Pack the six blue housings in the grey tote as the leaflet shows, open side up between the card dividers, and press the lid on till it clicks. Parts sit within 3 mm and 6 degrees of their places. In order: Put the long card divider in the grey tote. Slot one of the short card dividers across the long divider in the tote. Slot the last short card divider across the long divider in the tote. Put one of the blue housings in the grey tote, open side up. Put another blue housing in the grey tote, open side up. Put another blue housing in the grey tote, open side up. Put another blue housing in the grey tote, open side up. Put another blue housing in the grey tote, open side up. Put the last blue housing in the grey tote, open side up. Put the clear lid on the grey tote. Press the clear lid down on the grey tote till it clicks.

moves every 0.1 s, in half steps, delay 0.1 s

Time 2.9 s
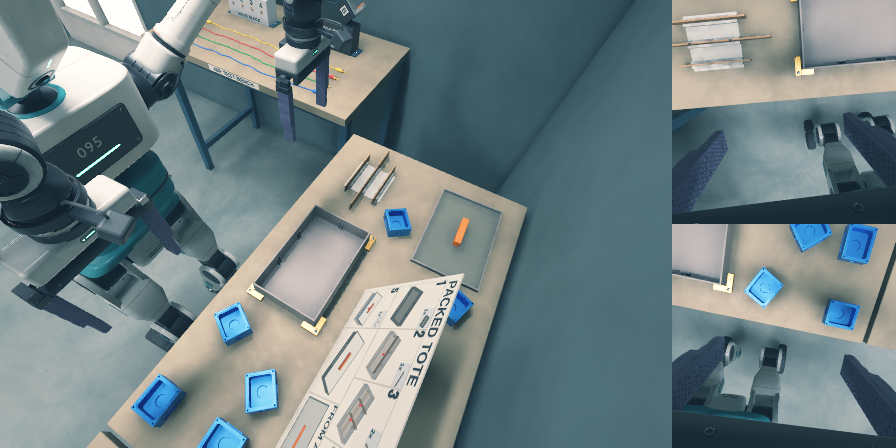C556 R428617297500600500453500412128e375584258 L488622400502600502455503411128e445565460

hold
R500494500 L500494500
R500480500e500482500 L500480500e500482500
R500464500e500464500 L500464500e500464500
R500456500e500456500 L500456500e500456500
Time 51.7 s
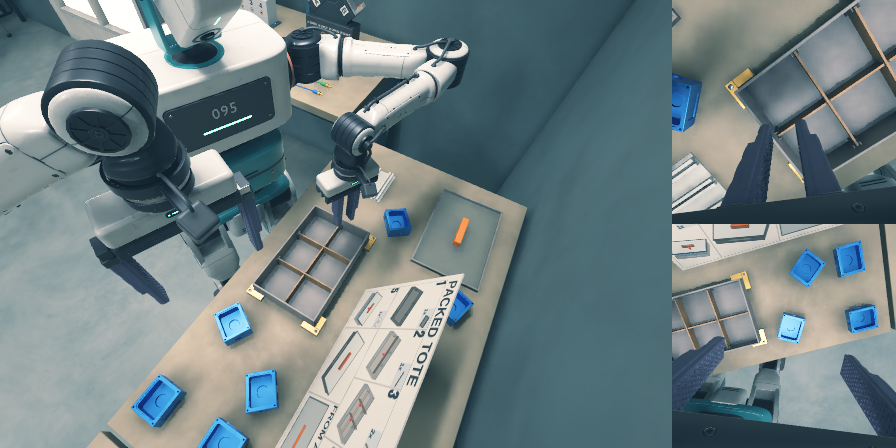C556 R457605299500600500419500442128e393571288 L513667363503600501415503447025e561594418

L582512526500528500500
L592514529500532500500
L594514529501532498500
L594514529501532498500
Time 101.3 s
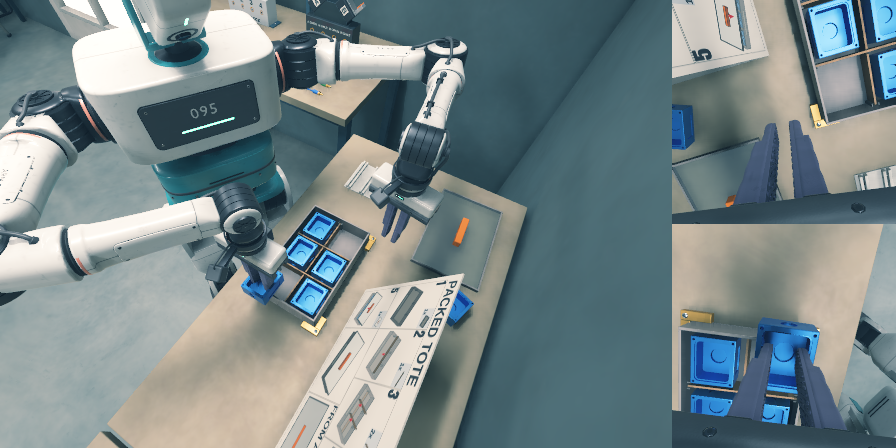C556 R466666325500600500415500552025e397591292 L536655344502600497421503561013e560593416

R531510535
R516506517
hold
hold
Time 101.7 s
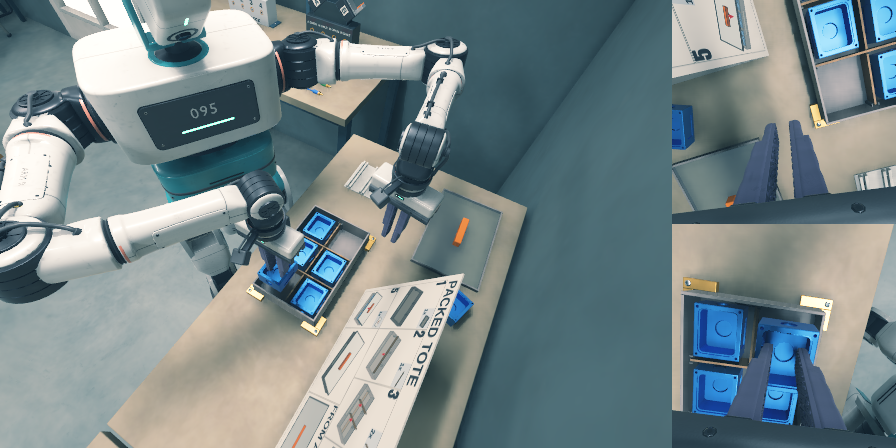C556 R472668331500600500414500552025e406592295 L536655344502600497421503561013e560593416

hold
hold
R500506500
R501518498
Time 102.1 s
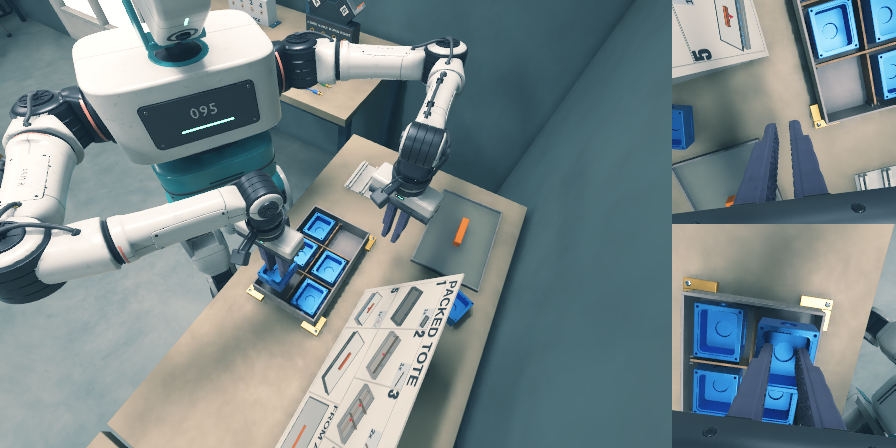C556 R472668331500600500414500552025e406592295 L536655344502600497421503561013e560593416

R501532498e506508502
R500542500
R500540500
R501532498
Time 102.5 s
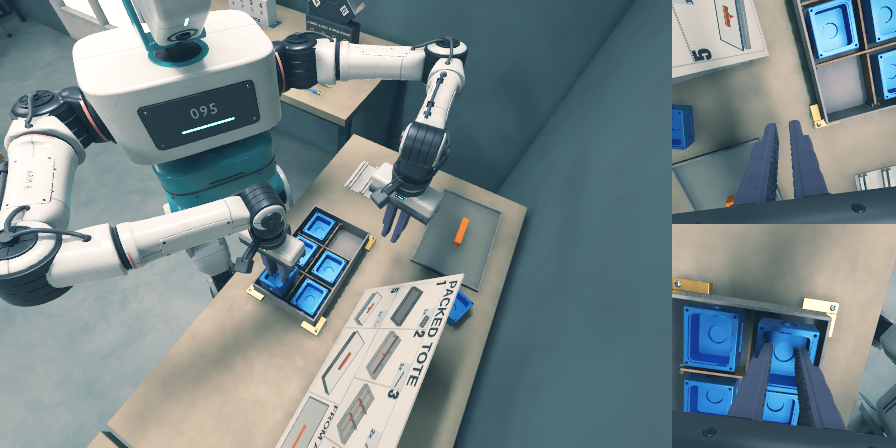C556 R472676331500600500414500552025e407594295 L536655344502600497421503561013e560593416

R501522498
R500516500500500500490
R500510500500500500490
R500504500500500500490
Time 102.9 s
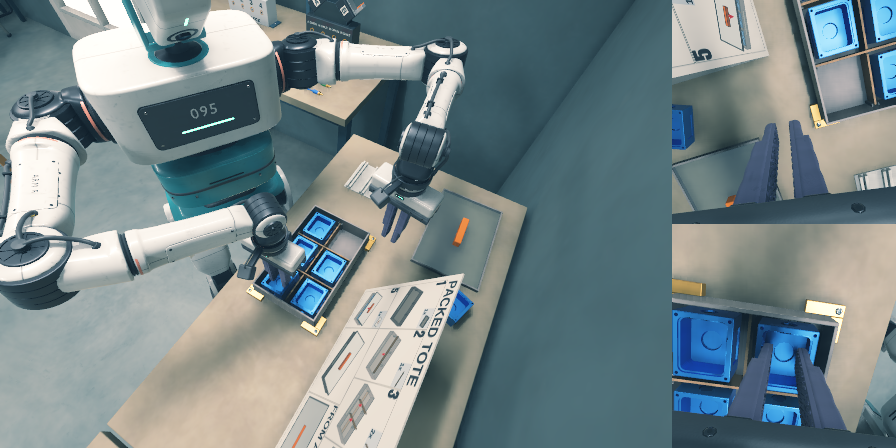C556 R472681331500600500414500552025e407598295 L536655344502600497421503561013e560593416

hold
hold
R500502500
hold
hold
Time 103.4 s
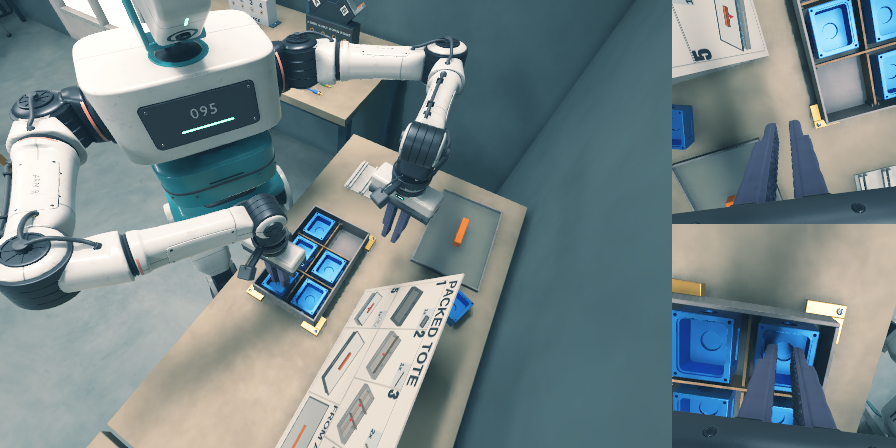C556 R472681331500600500414500552015e408598295 L536655344502600497421503561013e560593416

R500500500500500500503
hold
R500500500500500500495
hold
hold
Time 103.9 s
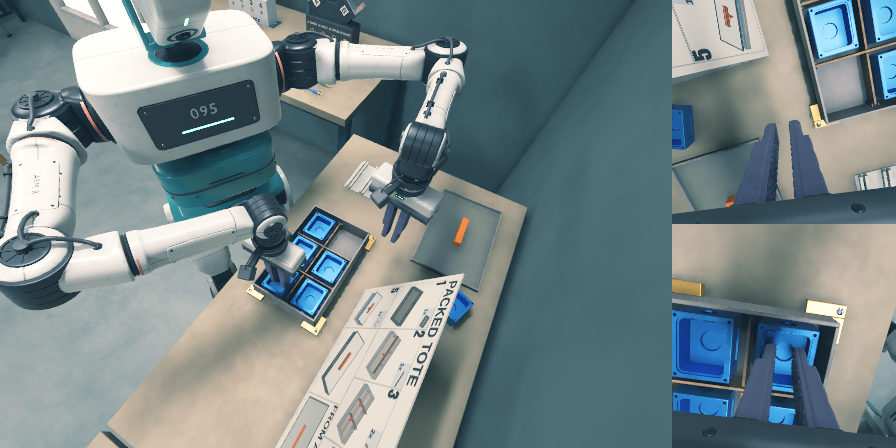C556 R472681331500600500414500552018e408598295 L536655344502600497421503561013e560593416

R500500500500500500505
hold
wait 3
R497496501 L517502486500502500500
R497490501 L536510473500504500500
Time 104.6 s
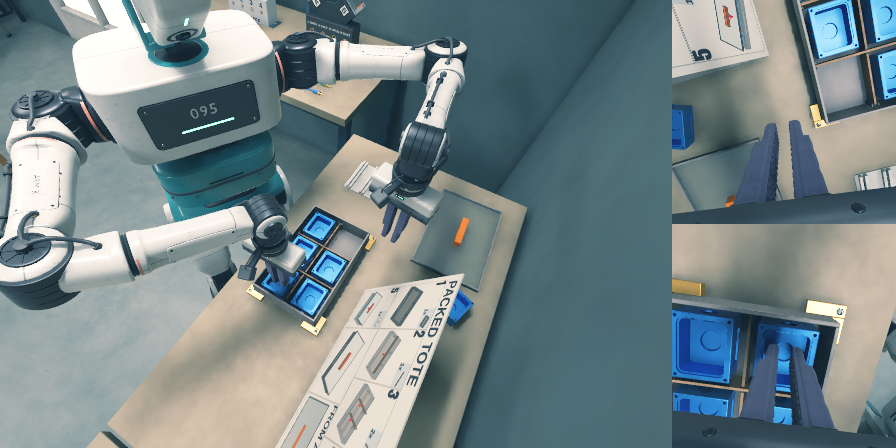C556 R472681331500600500414500552013e408598295 L536655343502600497421503561013e560593416

R498476499 L561518473500508500500
R494462500 L583526476500510500500
R472452504 L594530475500510500500
R446448504 L594534468499510497500
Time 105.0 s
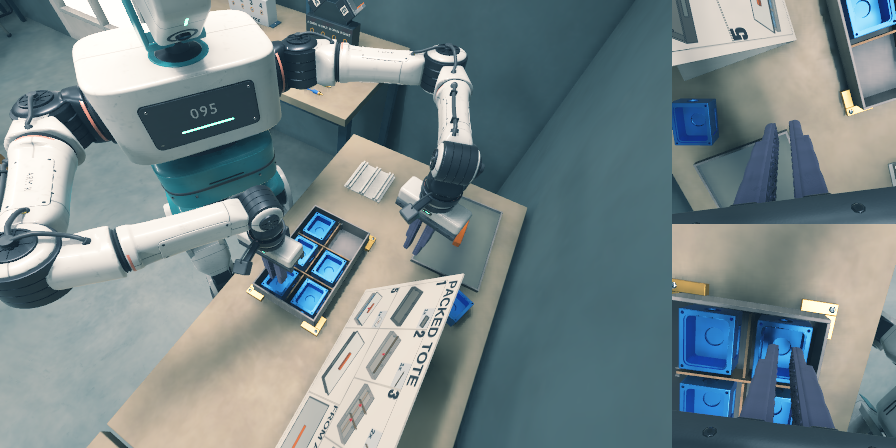C556 R470675331500600500414500552013e406595295 L551660338501600497425502566013e560595414

R435442507 L585538455499512497500
R434438509 L577540442499512497500e487508441
R438438510 L563538432499510497500
R443444509501500503500 L549534425499510497500
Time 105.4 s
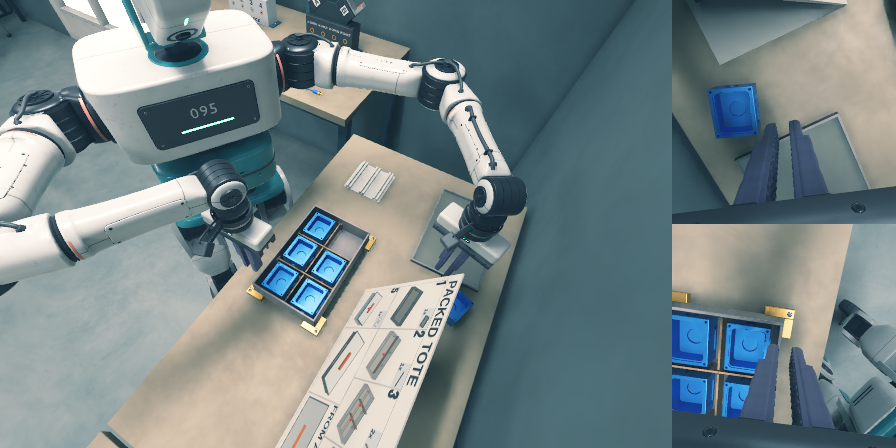C556 R457662333501600500414501552013e395588292 L569668327500600498430502572013e558598404

R453458508 L534528433499508497500
R467474506 L521518448497506497500
R482488505 L510508469
L504500489499502497500
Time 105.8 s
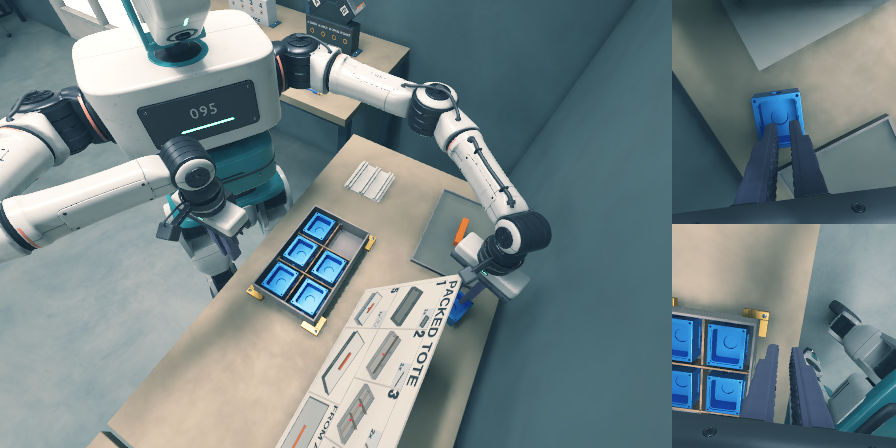C556 R448654334501600500414501552013e386583291 L575673315501600497435503576013e551601388

hold
hold
R500500500 L500518500
L502536501
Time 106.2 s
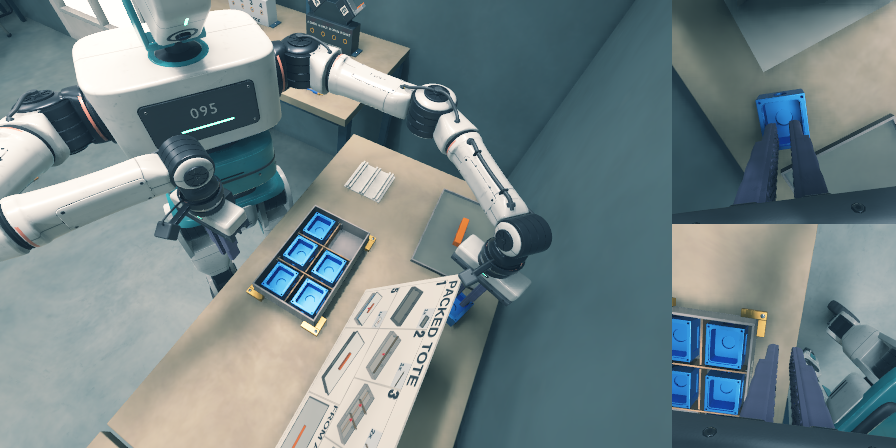C556 R447654334500600500414500552013e385583291 L575674314501600497435503576013e550601386

L502542501
L500540500
L498534499
L501524498498500499516
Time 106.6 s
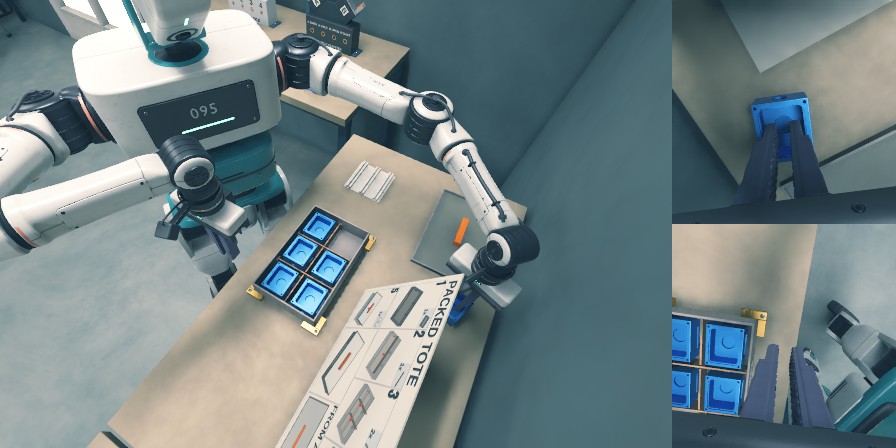C556 R447654334500600500414500552013e385583291 L575683314501600497435503576013e550605386

L501514498
L500508500500500500500
hold
hold
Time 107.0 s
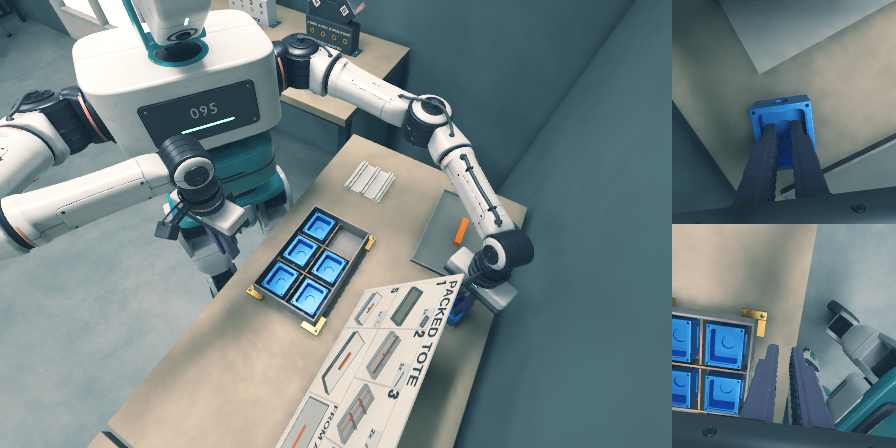C556 R447654334500600500414500552013e385583291 L575685314501600497435504576024e550607386

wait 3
L501496498
L501488498
L501468498
L497450501e506470506
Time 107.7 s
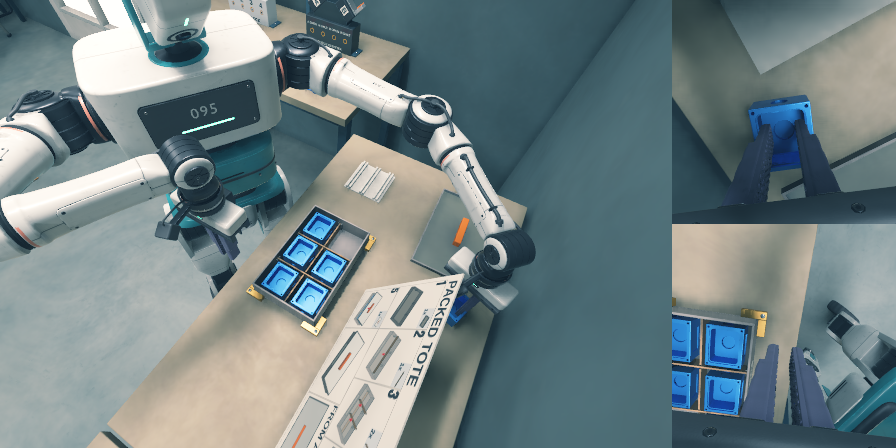C556 R448654334500600500414500552013e385583291 L575684314501600497435503576025e549607385

L491430514500498500500
L486422531500494500500
L472438556500488500500
L455464578500484500500
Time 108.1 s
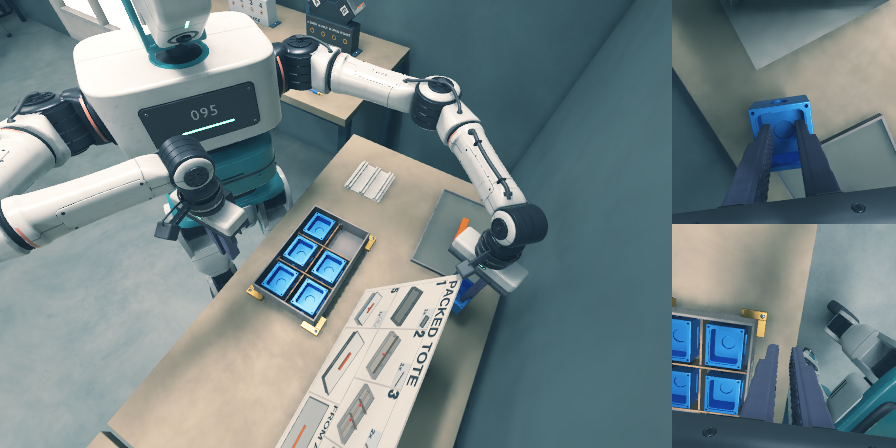C556 R447654334500600500414500552013e385583292 L573669318502600496433504574025e553600391

L436484583501482503500e530490593
L424494577501482503500e520494577
L411500562501482503500e513498560
L404502552501480503500e506498542
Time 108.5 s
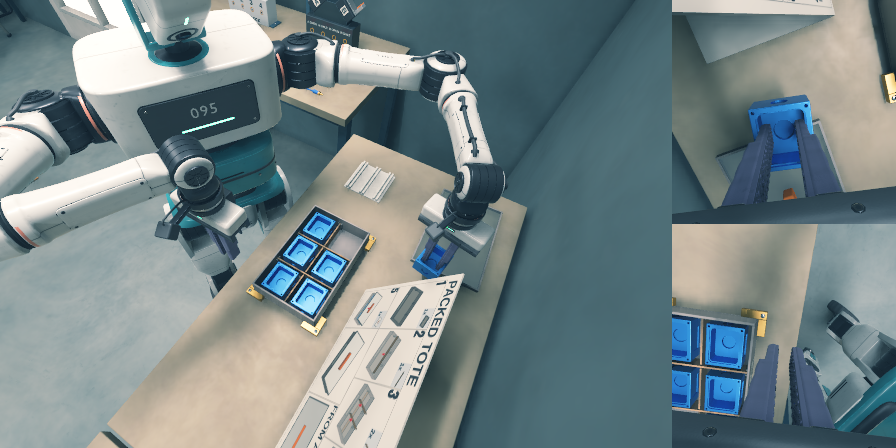C556 R448654334500600500414500552013e385583291 L559666335503600496423505564025e559597410

L399500542501480503500
L396498537501482503500
L396500532502486501500
L394506530502490501500
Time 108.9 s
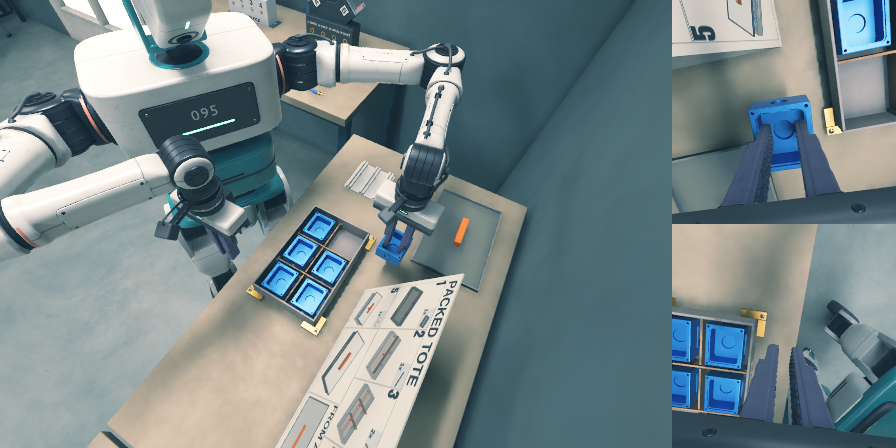C556 R447654334500600500414500552013e385583292 L537666344503600496415505553025e560597417

L399512534501494503500
L410516541
L432516542
L458512533
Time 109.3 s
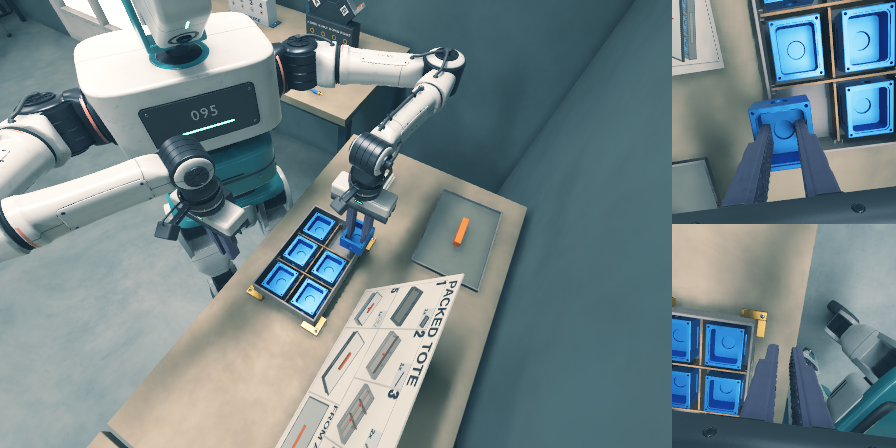C556 R447654334500600500414500552013e385583292 L517669352503600497413505550025e560598415

L479506519
hold
hold
hold
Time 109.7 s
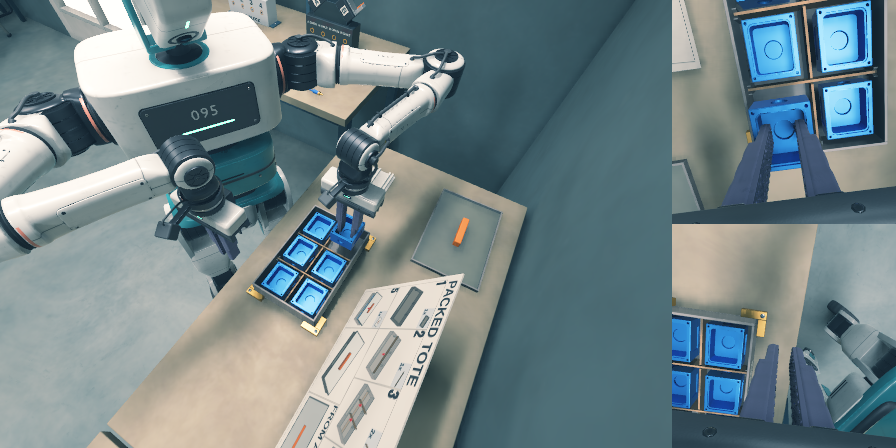C556 R447654334500600500414500552013e385583292 L513670356503600497413504550025e560599415

R500504500 L500516500
L501528498
L503536499
L502542501
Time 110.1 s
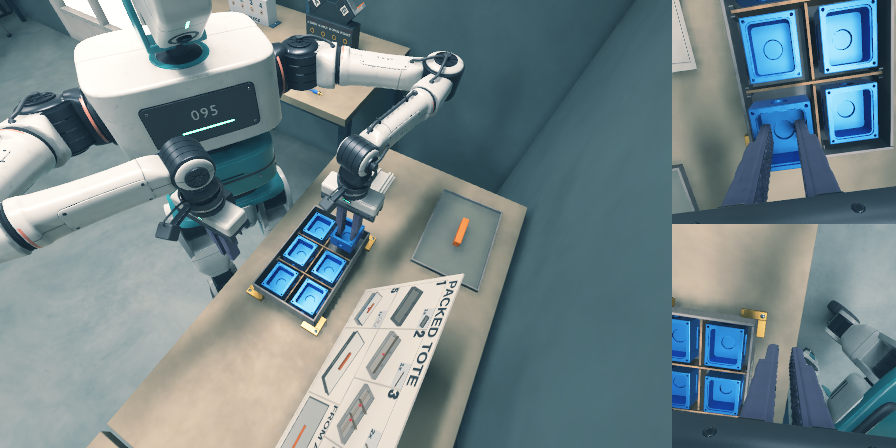C556 R448654334500600500414500552013e385584292 L513674355503600497413504550025e560600415

L499540502
L500534500
L500524500
L500516500500500500490
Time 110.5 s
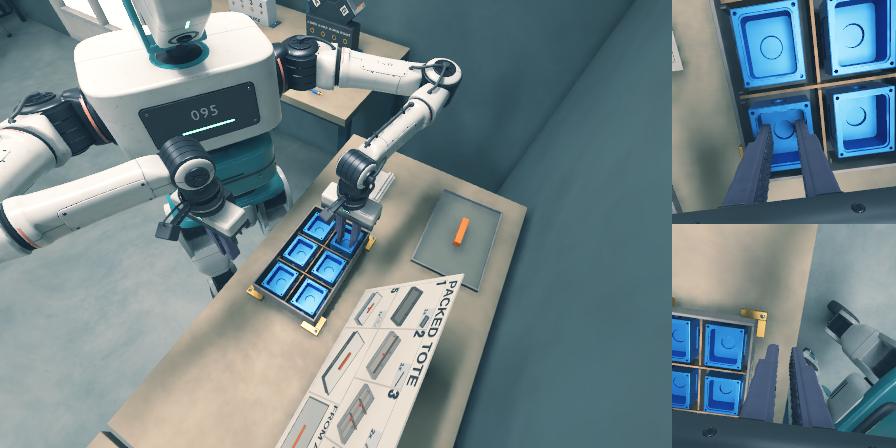C556 R447654334500600500414500552013e385584292 L513683356503600497413504550025e560604415

L500508500500500500490
L498504499500500500490
hold
hold
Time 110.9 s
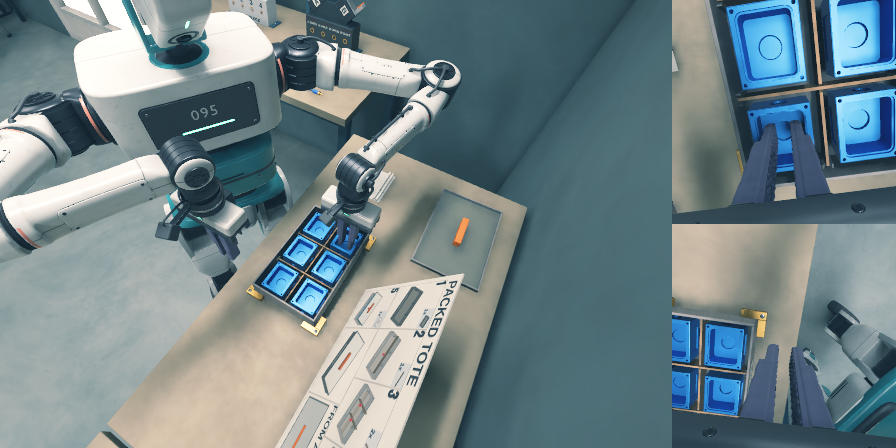C556 R447654334500600500414500552013e385584292 L513685355503600497413504550015e560605414

hold
hold
L502500501500500500503
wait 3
L500500500500500500503
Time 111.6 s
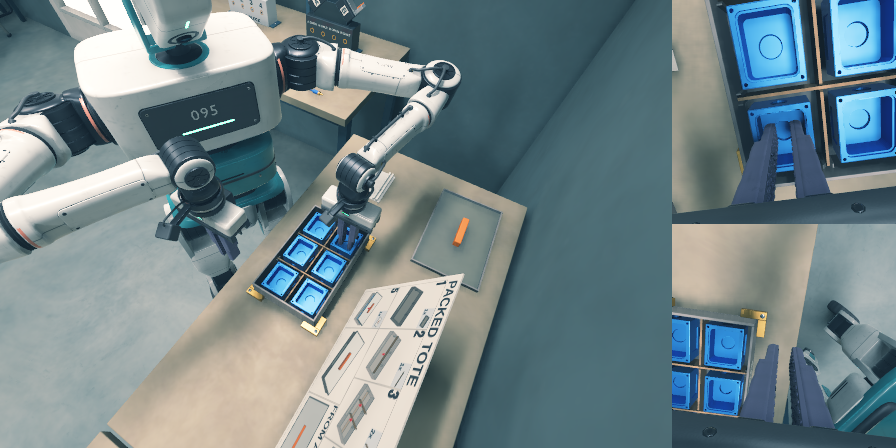C556 R447654334500600500414500552013e385584292 L513685356503600497413504550015e560605415

L500500500500500500496
L500496500
hold
hold
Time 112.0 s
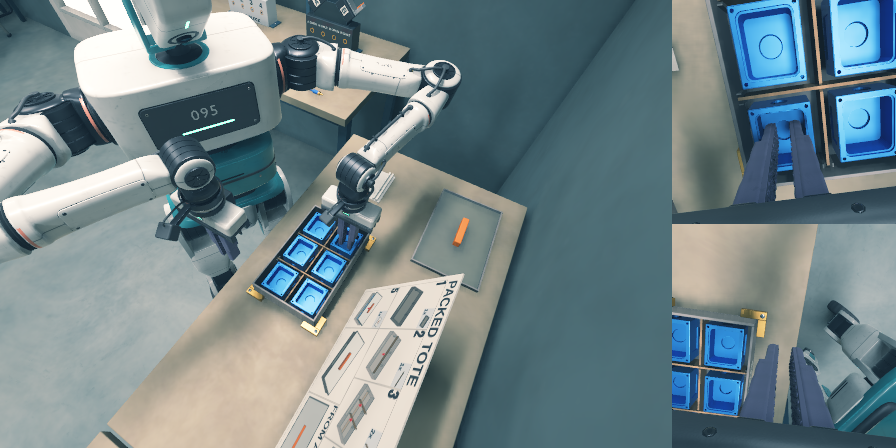C556 R447654334500600500414500552013e385584292 L513684355503600497413504550013e560605415

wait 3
L500496500
L500488500
L500472500
L506458502500500500526
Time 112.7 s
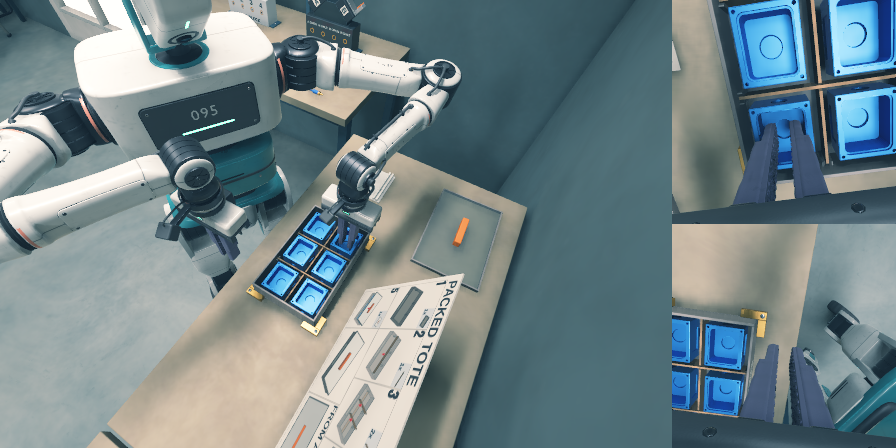C556 R447654334500600500414500552013e385584292 L513683355503600497413504550013e560604415

L532450506
L560452508
L584466512
L596484513502498501500e499490563
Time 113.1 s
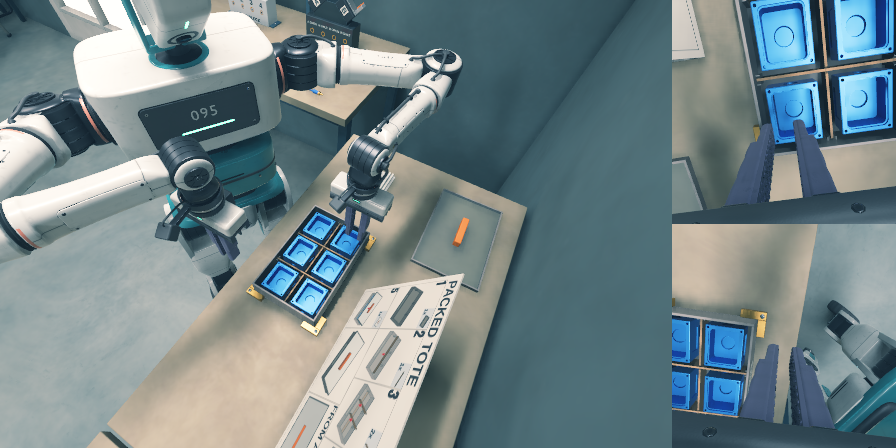C556 R447654334500600500414500552013e385584291 L520673356503600497413504550032e560601421

L603496511e498494554
L601500511e497500543
L599502512
L598502514499498497500
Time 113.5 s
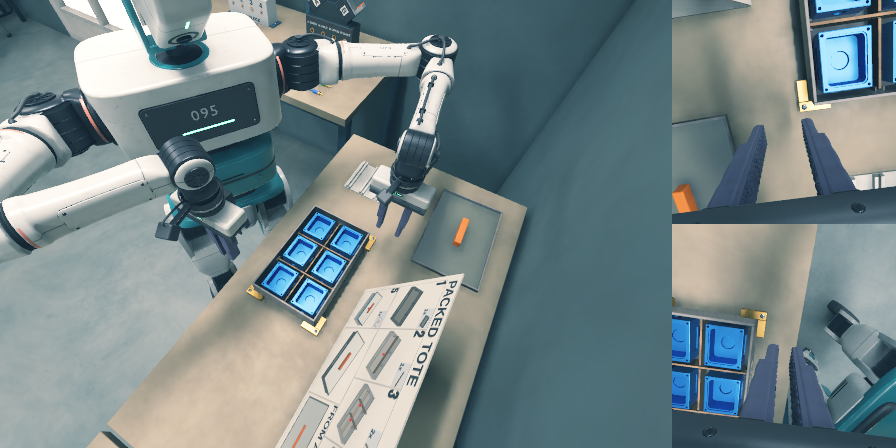C556 R447654334500600500414500552013e385584292 L542671359501600498413502549039e560600433

L598502514
L598500514501498498500
L599500512
L601502511
